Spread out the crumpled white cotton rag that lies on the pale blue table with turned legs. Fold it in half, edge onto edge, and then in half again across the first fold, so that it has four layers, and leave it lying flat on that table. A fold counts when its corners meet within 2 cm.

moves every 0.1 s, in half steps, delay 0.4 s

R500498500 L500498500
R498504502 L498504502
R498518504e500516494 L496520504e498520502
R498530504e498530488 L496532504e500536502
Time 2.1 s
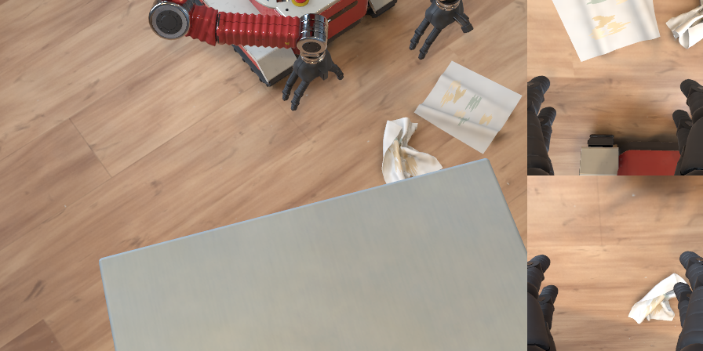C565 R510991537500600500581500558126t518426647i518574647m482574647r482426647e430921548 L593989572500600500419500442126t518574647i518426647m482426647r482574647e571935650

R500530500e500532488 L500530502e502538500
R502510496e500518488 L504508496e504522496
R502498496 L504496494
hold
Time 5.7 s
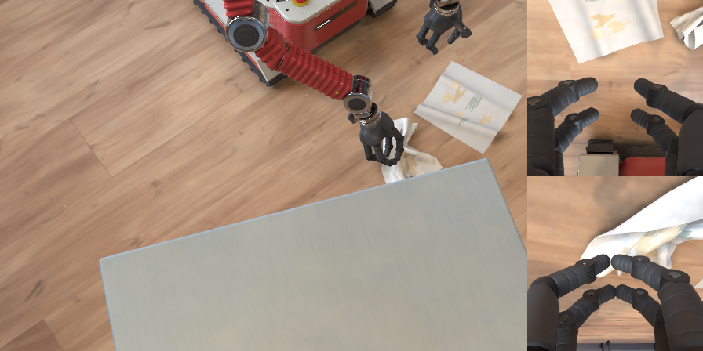C565 R560999504538587469564500577004t518487645i518508645m482508645r482492645e472933546 L593995572500600500419500442037t518526646i518474646m482474646r482526646e571942650

R512528492
R508524494498500500500i500502501
R506522496
R494516506500500500500
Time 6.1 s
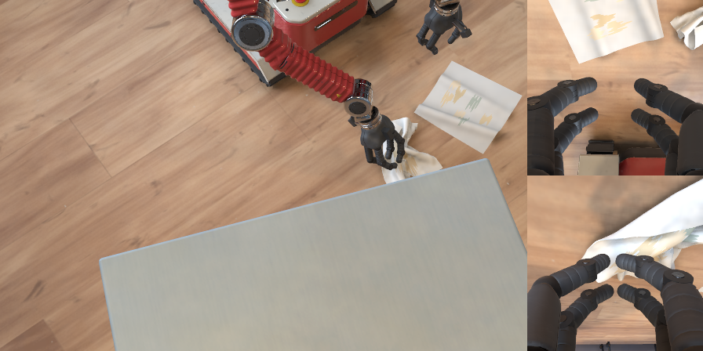C565 R562999502538587469564500577008t518487646i518511646m482512646r482488646e479932547 L593995572500600500419500442037t518526647i518474646m482474646r482526646e571942650

R480504522502500502500
R465500541
R453498553502500504500
R447498561504500506500
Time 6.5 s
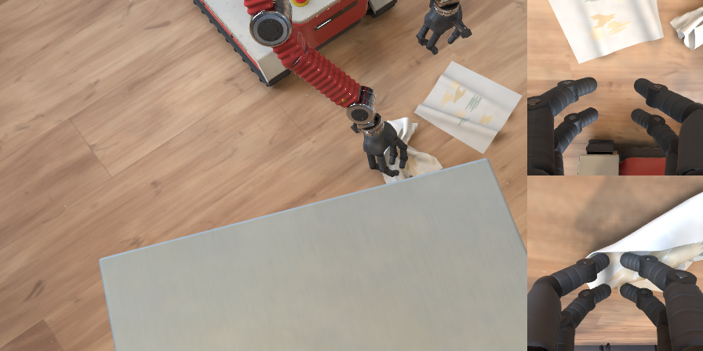C565 R562999503538587468564500577010t518487646i518513646m482513646r482487646e486931548 L593995572500600500419500442037t518526647i518474646m482474646r482526646e571942650

R445498567504500504500
R445498571504500504500
R447498573504500504500
R451498571502500504500
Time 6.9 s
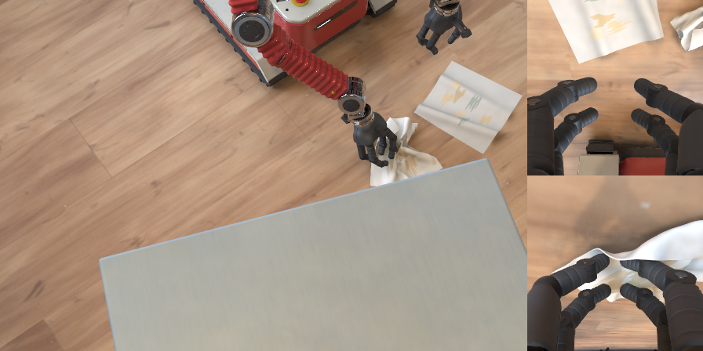C565 R553999513536589470564500577010t518487646i518513646m482513646r482487646e471935552 L593995572500600500419500442037t518526647i518474646m482474646r482526646e571942650

R451498569502500504500
R455498563
R461498553502500502500
R475498536
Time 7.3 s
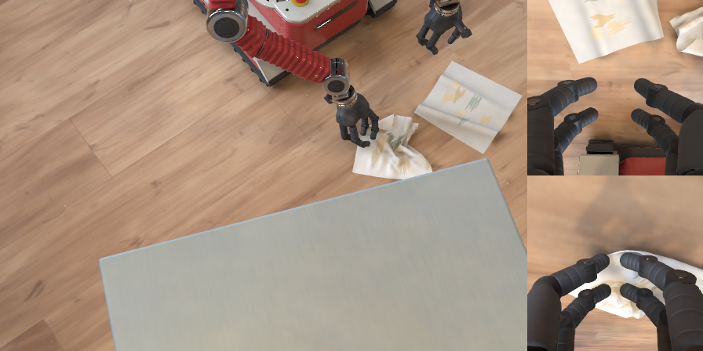C565 R542999528533590473564500577010t518487646i518513646m482513646r482487646e457938559 L593995572500600500419500442037t518526647i518474646m482474646r482526646e571942650

R490498514
hold
hold
R498486496 L478516484494504500500t500504500i500496500m500496500r500504500
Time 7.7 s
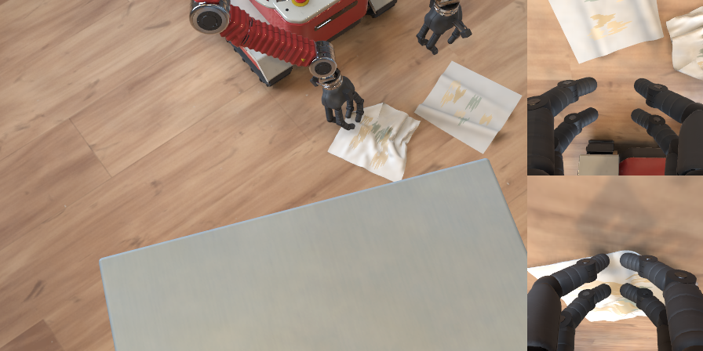C565 R534999540532591474564500577010t518487646i518513646m482513646r482487646e448939565 L593995572500600500419500442037t518526647i518474646m482474646r482526646e571942650

R496476490 L453534467490510498500
R494476482502498502500 L439544455488514498500
R494484472502494504500 L437546451486514498500
R489490462502492504500 L433548449484514498500
